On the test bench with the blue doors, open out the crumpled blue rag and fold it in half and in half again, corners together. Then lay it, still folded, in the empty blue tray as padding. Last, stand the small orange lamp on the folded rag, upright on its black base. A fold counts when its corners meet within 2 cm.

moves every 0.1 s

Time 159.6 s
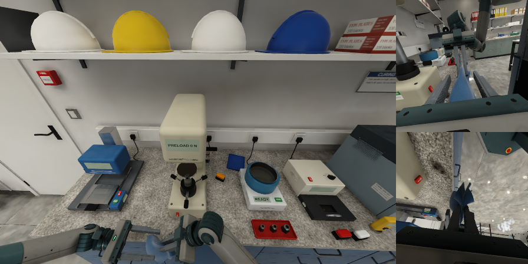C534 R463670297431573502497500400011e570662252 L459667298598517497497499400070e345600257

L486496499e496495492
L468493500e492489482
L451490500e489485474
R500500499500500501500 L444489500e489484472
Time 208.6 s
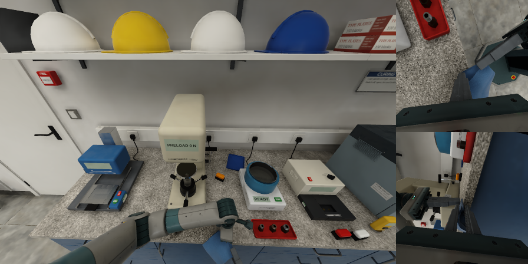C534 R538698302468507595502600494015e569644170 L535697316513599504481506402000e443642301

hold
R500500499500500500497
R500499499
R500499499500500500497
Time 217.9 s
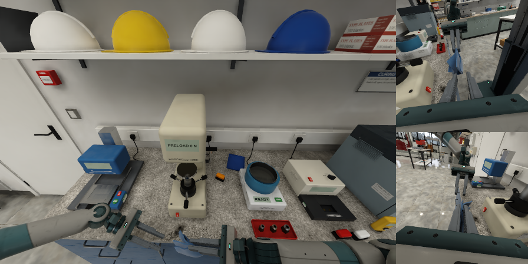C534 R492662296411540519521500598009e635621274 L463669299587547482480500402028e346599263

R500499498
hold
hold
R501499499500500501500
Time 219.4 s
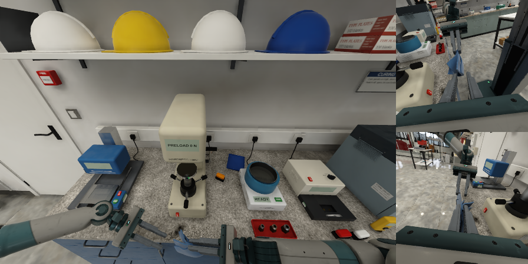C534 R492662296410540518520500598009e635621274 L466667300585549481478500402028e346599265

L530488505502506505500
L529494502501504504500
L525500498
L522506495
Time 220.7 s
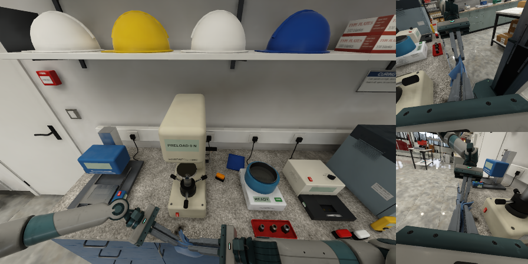C534 R491662296410540518520500598009e635621274 L479668300582553478474500404004e353606275

L501499499500500500500
hold
hold
hold
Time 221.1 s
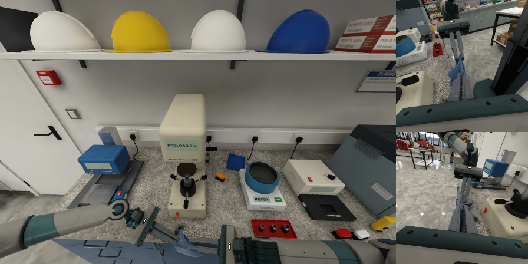C534 R491662296410540518520500598009e635621274 L479668300582553478473500404003e353606275

hold
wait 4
R500500498500500500540
R500500498500500500540
R500499498500500500539
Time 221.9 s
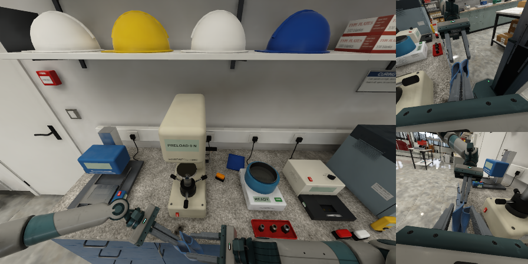C534 R491662296410540518520500598049e635621274 L479668300582553478474500404003e353606275

R500499499 L500499499
hold
hold
R501499499 L499499499
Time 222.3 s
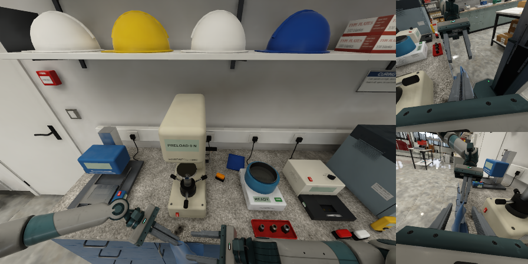C534 R491662296410540518520500598060e635621274 L479667300582553478474500404003e353606275

R510493497 L488497495499500504500
R521486495499500500500 L474494490499500509500
R527489492495502502500 L462492486498499513500
R525500491488505505500 L456492484497499516500e479463490
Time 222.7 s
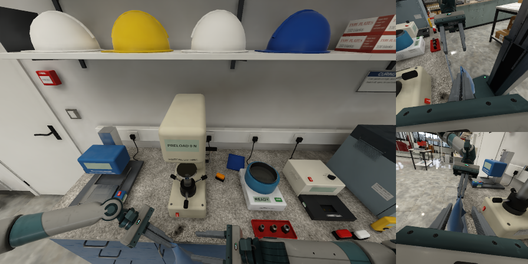C534 R497659295410540518521503598060e639617272 L471666297577560478474497403003e350601273

R517514490481507509500 L454495484496499521500
R510526492476510512500 L453498486495499527500
R505533493473511514500 L452500488494499532500
R502538493472512515500 L451501489494499534500
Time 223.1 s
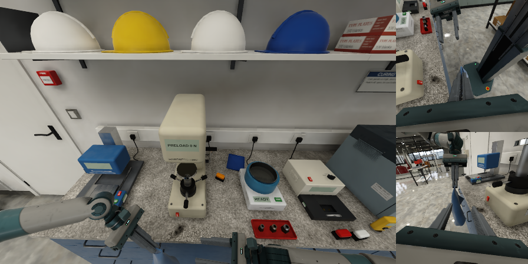C534 R500667293407533518528530591060e642618264 L456665293558577475478485404003e345590272

R502539493471512515500 L450502490494499535500
R502541493471512515500 L450504491495499535500
R501540494471512515500 L451507492495499533500
R499540494471513514500 L451510494495499531500
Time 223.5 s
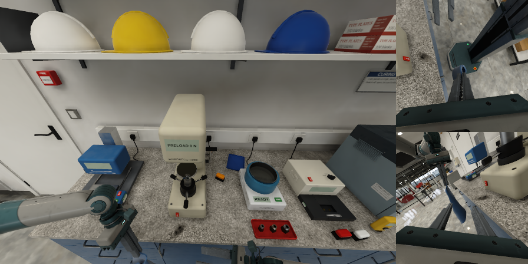C534 R500680291405524521531562572060e639625258 L441667290528591471487473404003e345587276

R497539495471513514500 L452513495495499530500
R494538496471513514500 L453515495495499529500
R492536497472512514500 L464511497497499522500
R489534497472512514500e474527491 L478507498498500514500
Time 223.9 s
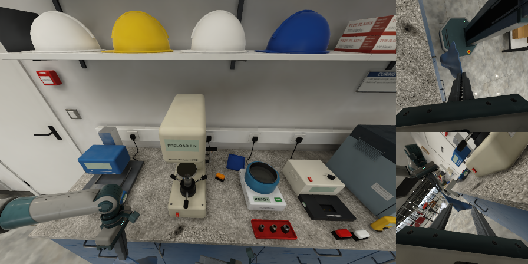C534 R499692290405517527528585544060e632633254 L427671289503594467497467406003e348589281

R486533498471512514500e472527491
R484532499471512514500
R483532500471512514500
R483531499472512514500 L501499499
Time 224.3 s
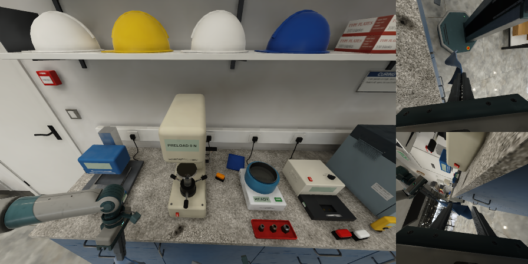C534 R494702290407512535517598512060e623641252 L426672289499594466498466406003e349590282

R487524499478510511500
R492514499
hold
hold
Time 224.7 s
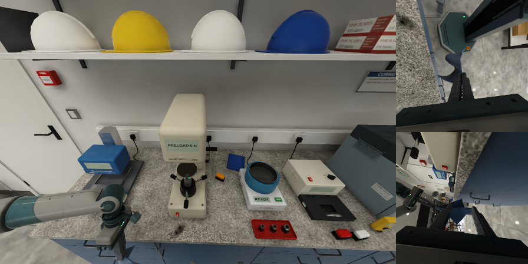C534 R491707290409510539509599496060e617646250 L426672289499594466498466406003e349590282

hold
hold
hold
hold
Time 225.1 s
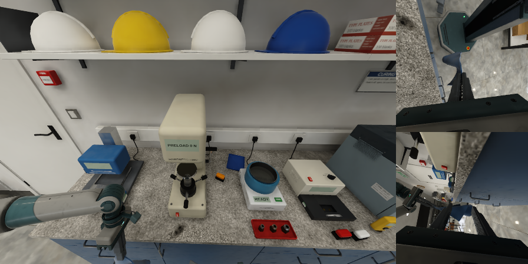C534 R491707290409510540509599496060e617646250 L426672289499594466498466406003e349590282

hold
hold
hold
hold
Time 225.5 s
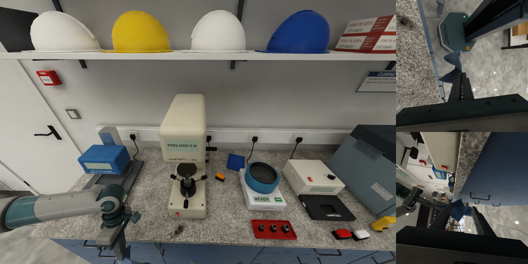C534 R491707290409510540509599496060e617646250 L426672289499594466497466406003e349590282

hold
hold
hold
hold
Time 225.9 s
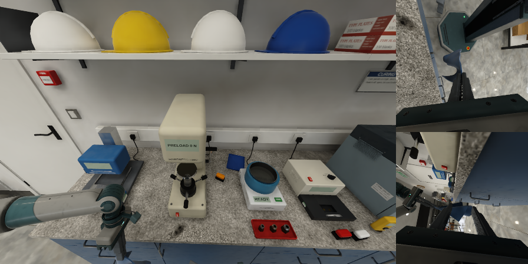C534 R491707290409510540510599496060e617646250 L426672289499594466497466406003e349590282

hold
hold
hold
hold
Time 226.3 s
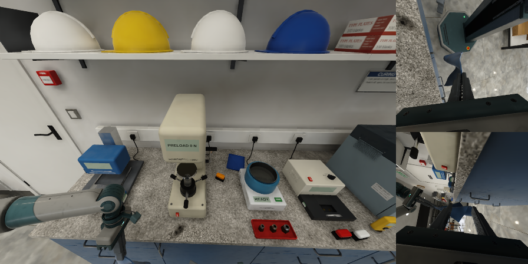C534 R491707290409510540510599496060e617646250 L426672289499594466498466406003e349590282

hold
hold
hold
hold
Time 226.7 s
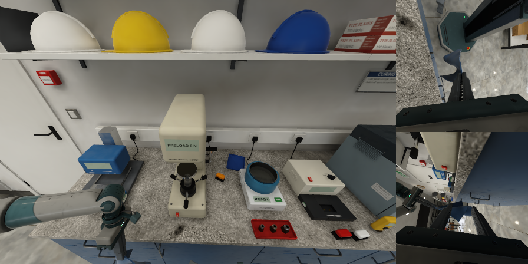C534 R491707290409510540510599496060e617646250 L426672289499594466498466406003e349590282

hold
hold
hold
hold
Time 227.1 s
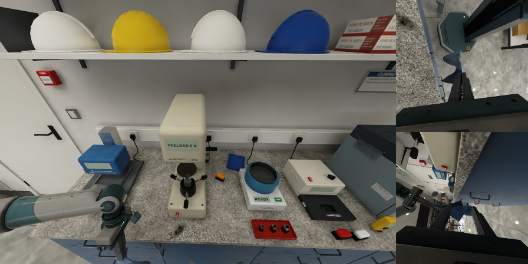C534 R491707290409510540510599496060e617646250 L426672289499594466498466406003e349590282

hold
hold
hold
hold
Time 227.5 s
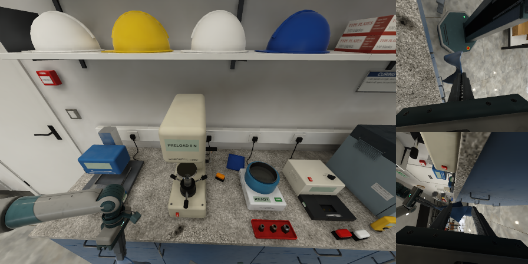C534 R491707290409510540510599496060e617646250 L426672289499594466498466406003e349590282

hold
hold
hold
hold
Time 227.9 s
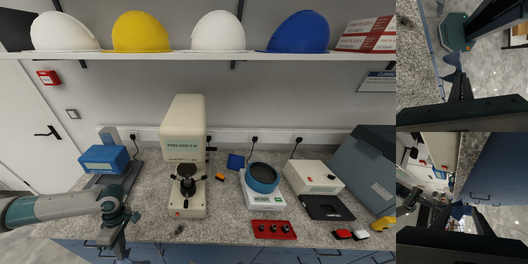C534 R491707290409510540510599496060e617646250 L426672289499594466498466406003e349590282

hold
hold
hold
hold
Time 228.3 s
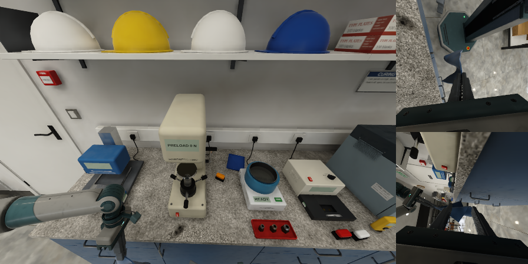C534 R491707290409510540510599496060e617646250 L426672289499594466498466406003e349590282

hold
hold
hold
hold
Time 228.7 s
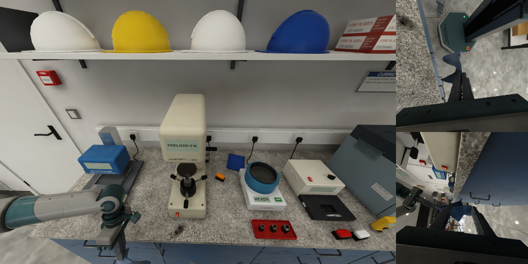C534 R491707290409510540510599496060e617646250 L426672289499594466498466406003e349590282

hold
hold
hold
hold
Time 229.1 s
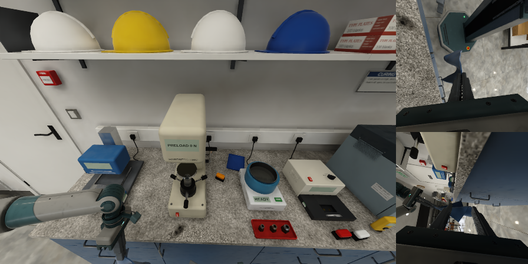C534 R491707290409510540510599496060e617646250 L426672289499594466498466406003e349590282

hold
hold
hold
hold
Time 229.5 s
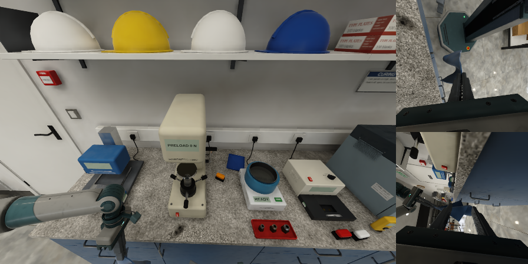C534 R491707290409510540510599496060e617646250 L426672289499594466498466406003e349590282

hold
hold
hold
hold
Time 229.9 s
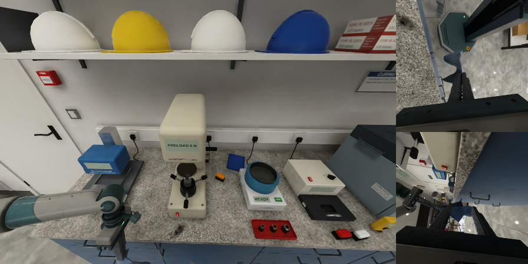C534 R491707290409510540510599496060e617646250 L426672289499594466498466406003e349590282

hold
hold
hold
hold
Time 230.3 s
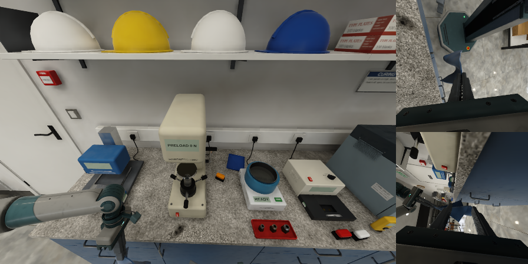C534 R491707290409510540510599496060e617646250 L426672289499594466498466406003e349590282

hold
hold
hold
hold
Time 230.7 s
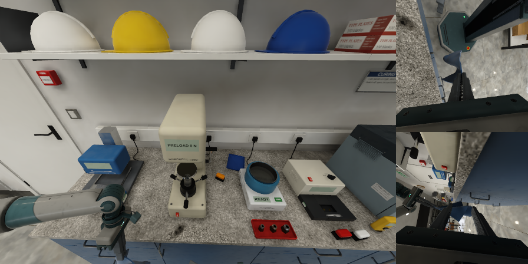C534 R491707290409510540510599496060e617646250 L426672289499594466498466406003e349590282

hold
hold
hold
hold
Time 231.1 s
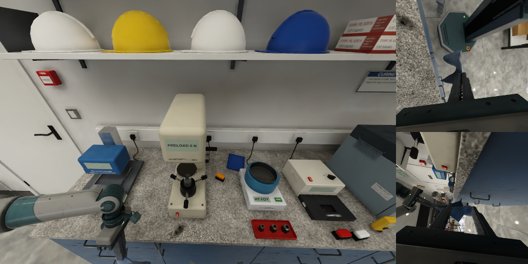C534 R491707290409510540510599496060e617646250 L426672289499594466498466406003e349590282

hold
hold
hold
hold
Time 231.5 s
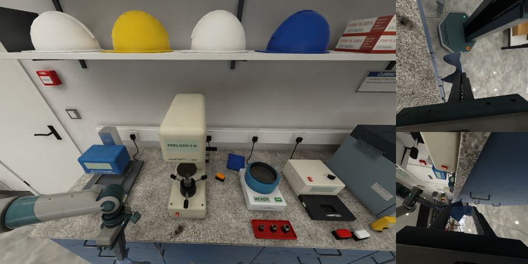C534 R491707290409510540510599496060e617646250 L426672289499594466498466406003e349590282

L489511499497492501500
L477522499495485502500
L467531500493479502500
L464534503493477503500e488494479
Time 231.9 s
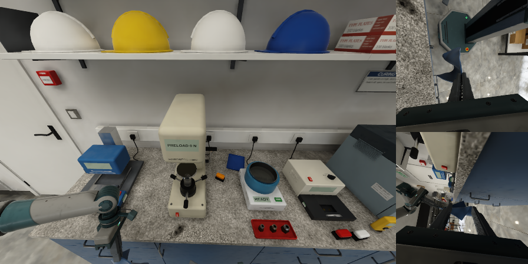C534 R491707290409510539509599496060e617646250 L421677289502592462509462408003e347589278

L467533507494480502500e493496487
L473531513496485502500
L481527519
L488523524
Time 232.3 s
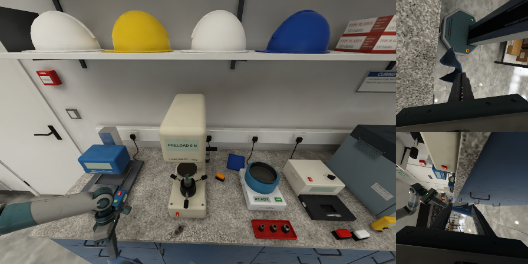C534 R491707290409510540510599496060e617646250 L412687293508590457526457414003e346589275

L494519528500500501500
L499515531501503500500
L503510533501507500500
L506506534501511500500
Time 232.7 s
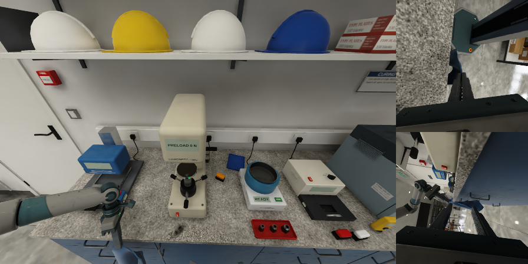C534 R491707290409510540510599496060e617646250 L410693302507590457524457413003e350593280

L508502534501514500500
L510500535501515500500
L512500536501515499500
L514499537501514497500
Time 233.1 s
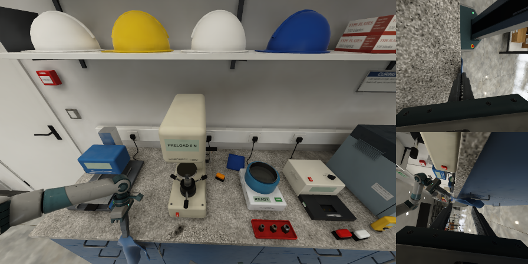C534 R491707290409510540510599496060e617646250 L412694313501590457511457410003e356596289

L516499539501514496500
L517500541502514494500
L518500542502514494500
L518501542502514494500e527503529
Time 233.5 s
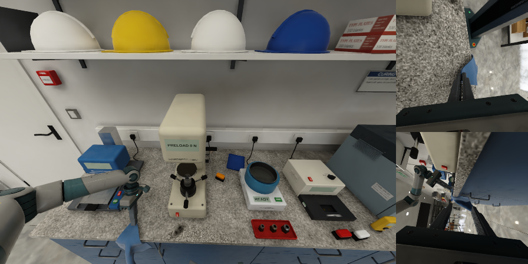C534 R491707290409510540510599496060e617646250 L417694326500590457494457410004e364599298

L519500542502514494500
L519500542502513494500
L519500542502511495500
L518500542502508496500
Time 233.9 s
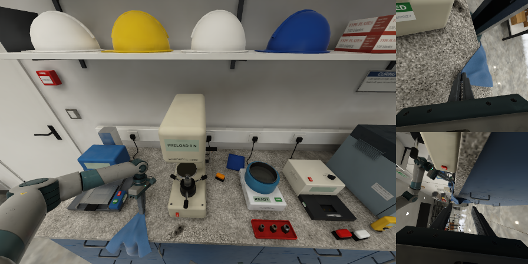C534 R491707290409510540510599496060e617646250 L424694341500591458478459412004e373600307

L518501542
L518501542
L518501542
L518501542
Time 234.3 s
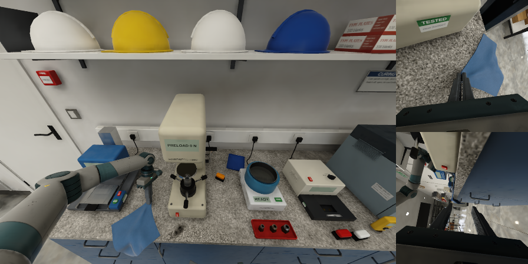C534 R491707289409510540510599496060e617646250 L428694352500591458475459412004e384601315

L518501542
L518501542
L518502542
L517502539
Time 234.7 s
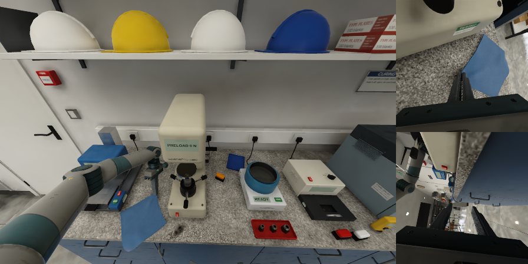C534 R491707289409510540509599496060e617646250 L433695366500591458475459412004e398602323

L513502528
L507501516
hold
hold
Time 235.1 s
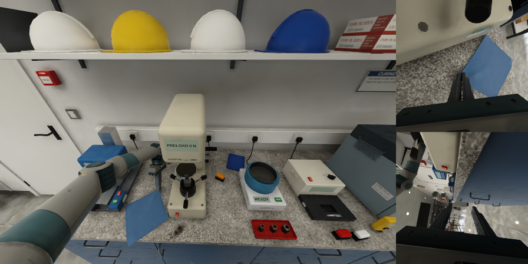C534 R490707289409510540509599496060e616646249 L436695373499591458475459412004e408602327

hold
hold
L499499501502501500540
L498495502502502500540
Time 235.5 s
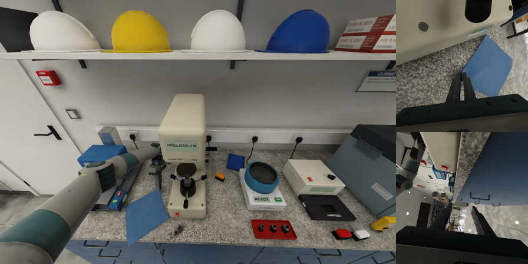C534 R491707289409510540509599496060e617646249 L437695374499591459474460412025e408602327

L496488503502502500536e494490502
L494481502502500500500
L492474498503496501500
L491471491504491501500
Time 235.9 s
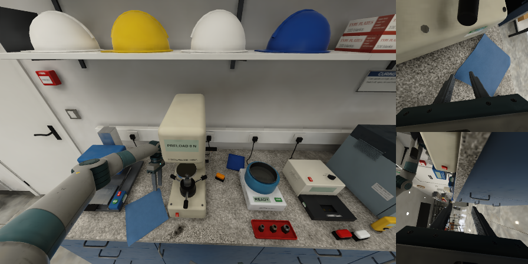C534 R491707289409510539509599496060e617646249 L435689374499592461475462411045e404598327

L489476479508483503500
L489484468511476505500
L488490458513469506500
L489492453515465506500
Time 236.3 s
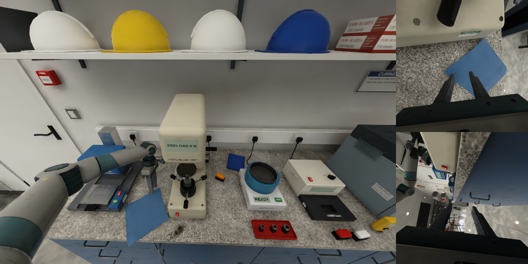C534 R491707289409510539509599496060e617646249 L432684365502596473501473404045e385596319

L488492451516463506500
L489493450516463506500e444493453
L488493450516463506500
L488493451515464506500
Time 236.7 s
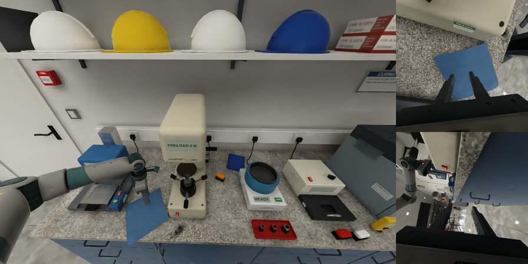C534 R491707289409510539509599496060e617646250 L428682350501600492541492409045e366594304

L491494462512472504500
L495496477507483502500
hold
R501500500
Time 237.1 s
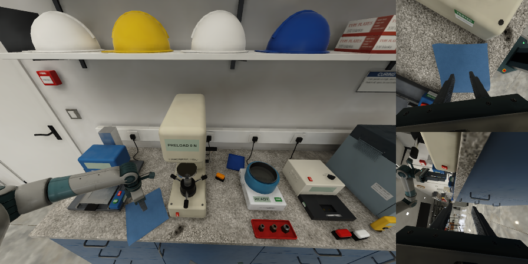C534 R491707290409510539510599496060e617646250 L426681343499600501558501418045e359593295

hold
hold
L500498498
hold
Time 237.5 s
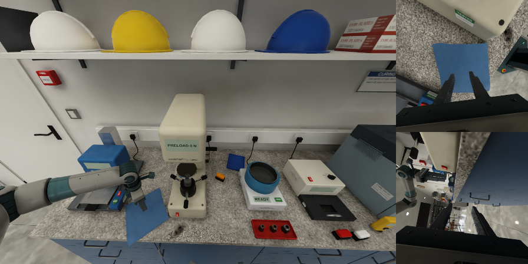C534 R491707290409510539509599496060e617646250 L426681343499600501558501418045e359593295

L501506498500502500530
L501523496499506500500
L501538494499509500500
L501543495499508500500
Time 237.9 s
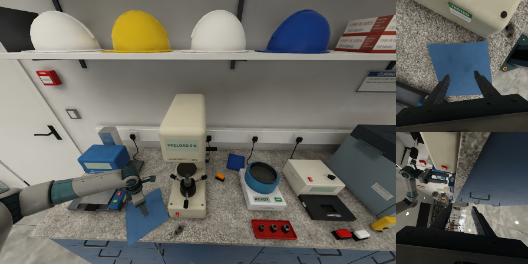C534 R491707290409510540510599496060e617646250 L426688342500600500553500415075e360595295

L501538496
L501528498
L500519498
hold
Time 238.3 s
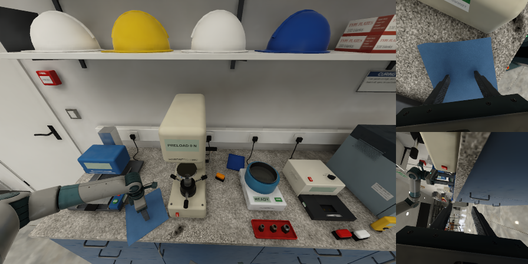C534 R491707290409510540510599496060e617646250 L426698341500600499550500414075e362600295

hold
hold
L501500499500500500497
L501501499
L501502499
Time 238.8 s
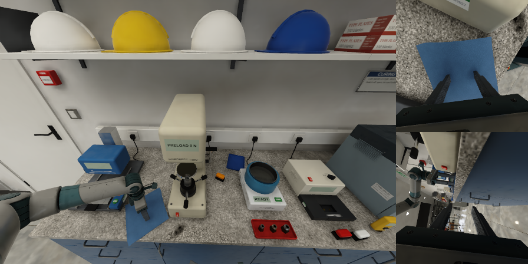C534 R491707290409510540509599496060e617646250 L426698342500600500550500413073e362601295

L500502499500500500497
hold
L500502499500500500497
hold
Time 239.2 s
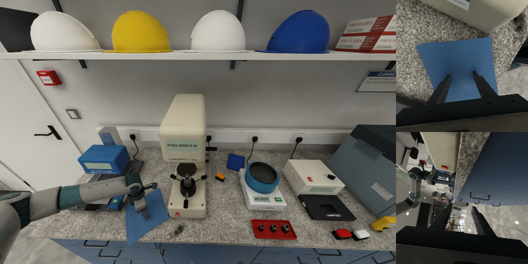C534 R491707290409510540509599496060e617646250 L426698342500600500550500413067e362601295

L500503499500500500497
hold
L500503499500500500497
L500502499
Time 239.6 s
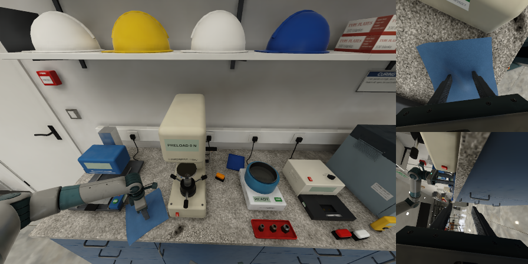C534 R491707290409510540509599496060e617646250 L426698342500600500550500413062e362601295

L500502499500500500497
hold
L500503498500500500497
hold
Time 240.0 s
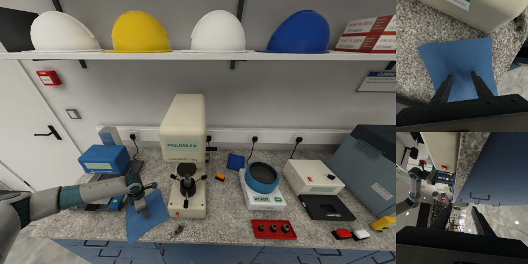C534 R491707290409510540509599496060e617646250 L426698342500600500550500413057e362601295

L500502498500500500497
hold
L500503499500500500497
hold
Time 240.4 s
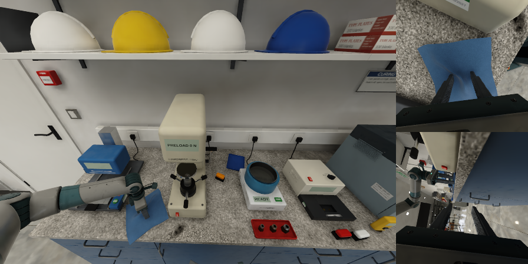C534 R491707290409510540509599496060e617646250 L426698342500600500550500413052e362601295

L500503499500500500497
hold
hold
L500502498
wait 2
L500502499500499500493
